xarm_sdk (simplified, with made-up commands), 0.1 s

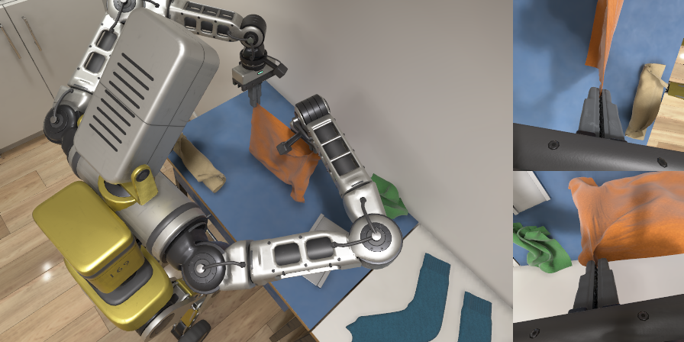R 474 -171 1045, 37 -5 -93, 2 100 -4, 2. L 475 46 1041, -3 -21 -98, -99 13 0, 2. Base. Camera -84 -361 1789, 45 28 -85, 67 -73 11
right.set_servo_cartesian([473.7, -171.4, 1044.5, -177.3, 22.0, 179.8])
right.set_gripper_position(14)
left.set_servo_cartesian([475.0, 46.4, 1041.4, 179.9, -12.0, -97.6])
left.set_gripper_position(14)
base.move(0.0, 0.0, 0.0)

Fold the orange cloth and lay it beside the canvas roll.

right.set_servo_cartesian([475.7, -203.4, 1041.3, -175.9, 25.7, 181.8])
right.set_gripper_position(0)
left.set_servo_cartesian([471.6, 14.9, 1037.9, 180.0, -12.1, -97.6])
left.set_gripper_position(39)
base.move(0.1, 0.0, 0.0)
